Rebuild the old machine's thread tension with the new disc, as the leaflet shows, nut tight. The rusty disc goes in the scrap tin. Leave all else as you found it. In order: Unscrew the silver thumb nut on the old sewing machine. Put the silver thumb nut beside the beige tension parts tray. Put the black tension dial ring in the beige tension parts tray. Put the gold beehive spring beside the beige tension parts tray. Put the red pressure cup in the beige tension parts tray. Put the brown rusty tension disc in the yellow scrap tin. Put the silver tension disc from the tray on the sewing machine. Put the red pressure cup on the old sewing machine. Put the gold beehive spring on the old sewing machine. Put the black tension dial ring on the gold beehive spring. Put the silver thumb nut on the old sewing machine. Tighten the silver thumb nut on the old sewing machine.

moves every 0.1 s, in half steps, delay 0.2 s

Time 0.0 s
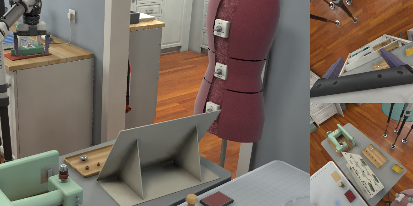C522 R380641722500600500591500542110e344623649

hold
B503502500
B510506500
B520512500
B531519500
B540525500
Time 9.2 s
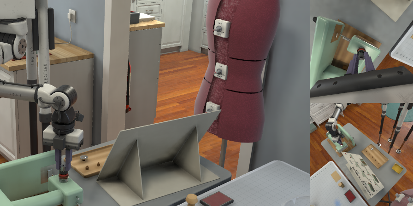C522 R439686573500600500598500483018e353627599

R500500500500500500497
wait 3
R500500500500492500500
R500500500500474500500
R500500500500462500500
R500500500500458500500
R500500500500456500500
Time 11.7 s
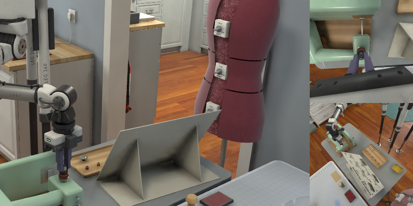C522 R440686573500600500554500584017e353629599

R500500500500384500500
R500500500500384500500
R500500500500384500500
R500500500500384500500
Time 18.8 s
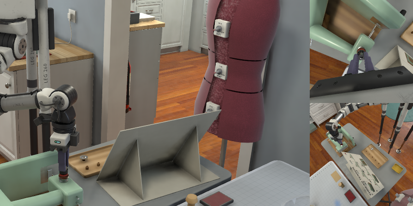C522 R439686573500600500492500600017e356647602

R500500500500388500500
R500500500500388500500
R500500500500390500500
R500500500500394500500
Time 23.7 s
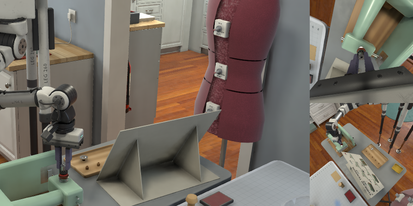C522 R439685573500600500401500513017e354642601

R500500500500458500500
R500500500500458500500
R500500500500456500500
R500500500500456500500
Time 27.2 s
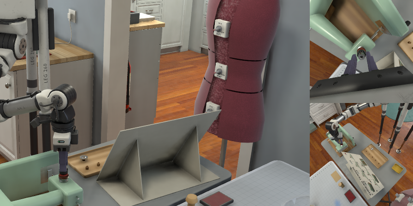C522 R439685573501600500514500599028e361659606

R500502500500552500500
R500500500
hold
hold
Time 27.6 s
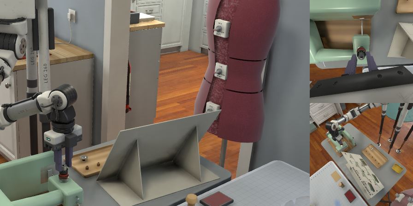C522 R440685573501600500565500576028e364663607

hold
R500500500500500500497
hold
hold
R500500500500498500497
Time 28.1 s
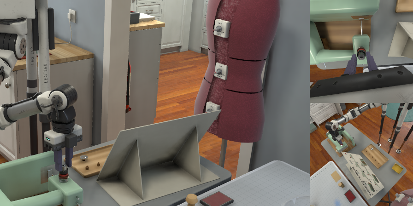C522 R439685573501600500565500576025e363663607

hold
R500500500500500500497
hold
R500500500500500500497
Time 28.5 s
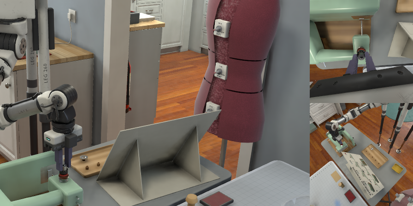C522 R439685573500600500564500577019e363662607

hold
R500500500500500500497
hold
hold
R500500500500500500497
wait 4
R500500500500476500500
R500500500500430500500
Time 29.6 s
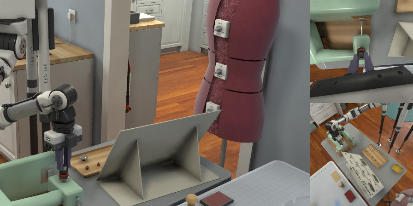C522 R439685573501600500564500577017e363663607

R500500500500396500500
R500500500500386500500
R500500500500384500500
R500500500500384500500
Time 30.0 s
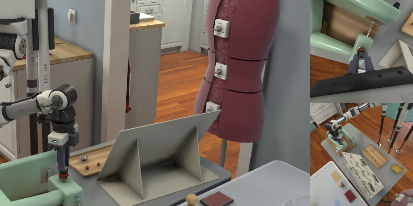C522 R439685573501600500507500600017e361659606

R500500500500384500500
R500500500500384500500
R500500500500384500500
R500500500500382500500
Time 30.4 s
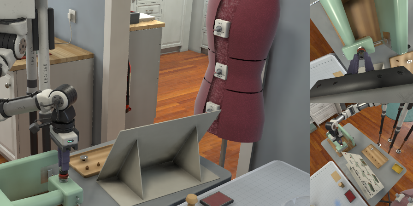C522 R439685573500600501431500572017e359654604

R500500500500382500500
R500500500500384500500
R500500500500384500500
R500500500500384500500
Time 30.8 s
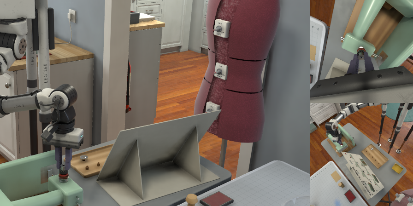C522 R439685573500600501400500496017e357650603

R500500500500384500500
R500500500500408500500
R500500500500452500500
hold
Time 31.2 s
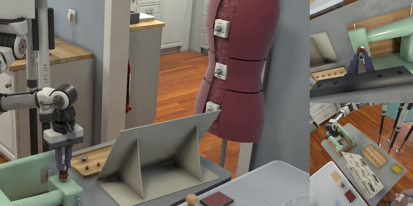C522 R439685573499600500431500427017e356646602

hold
R500498500500500500500e498492499
R500496500e495486497
Re497486497
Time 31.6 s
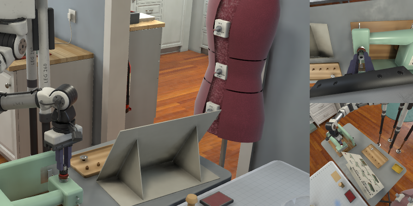C522 R439685573499600500436500423017e356645602

hold
hold
R500500500500500500511
hold
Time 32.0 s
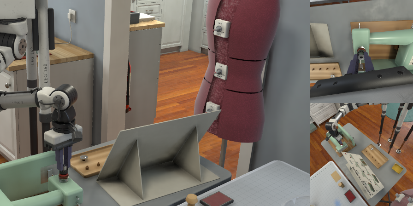C522 R439685573499600500436500423017e355644601

hold
hold
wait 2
R500500500500522500500
R500500500500570500500
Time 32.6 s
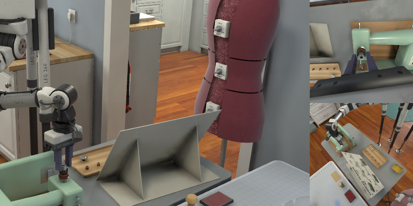C522 R439685573499600500436500423028e355644601

R501500502500608500500
R500500500500622500500
R500500500500624500500
R500500500500626500500
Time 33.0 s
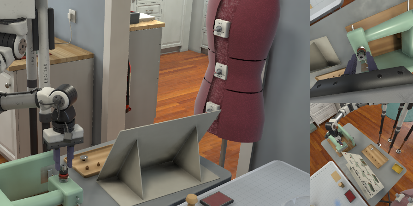C522 R439685573500600501406500467028e356648602

R500500500500624500500
R500502500500624500500
R500500500501624502500
R500500500500626500500
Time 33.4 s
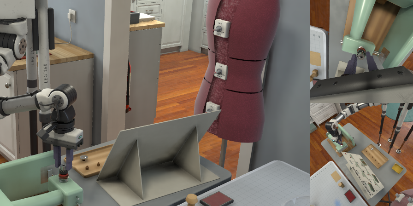C522 R439685573501600501415500553028e359655604

R500500500500626500500
R500502500500624500500
R502500499500624500500
R501500498500624500500
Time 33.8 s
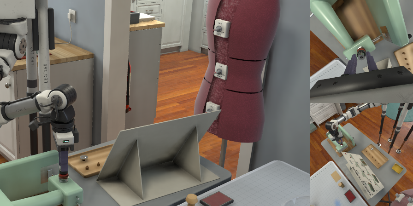C522 R439685573501600500489500599028e363662607

R500500500500602500500
R500500500502556499500
hold
R500500500
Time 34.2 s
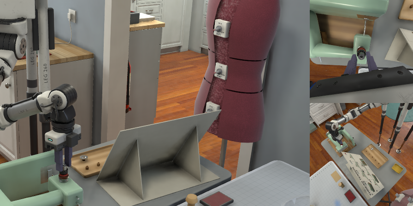C522 R439685573501600500562500579028e364663608

hold
hold
R500500500500500500497
hold
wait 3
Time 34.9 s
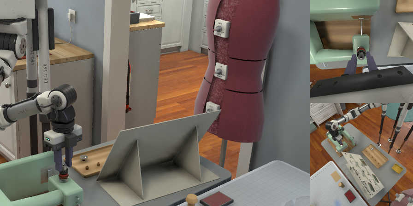C522 R439685573501600500564499577028e364663608

R500500500500500500497
hold
R500500500500500500497
hold
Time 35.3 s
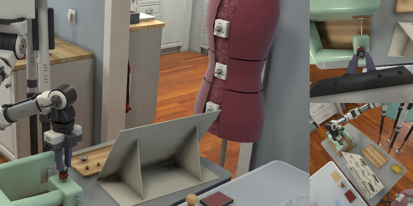C522 R439685573501600500564499577022e364663608

R500500500500500500497
hold
R500500500500500500497
hold
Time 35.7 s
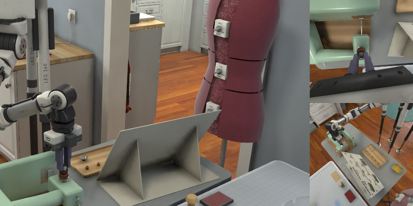C522 R439685573501600500564499577017e364663608

hold
R500500500500500500497
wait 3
R500500500500478500500
R500500500500434500500
R500500500498400501500
R500500500498386501500
R500500500500384500500
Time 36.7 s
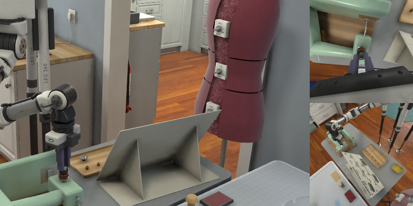C522 R439685573501600500529499596017e362661606

R500500500500384500500
R500500500500384500500
R500500500500384500500
R498500501500384500500
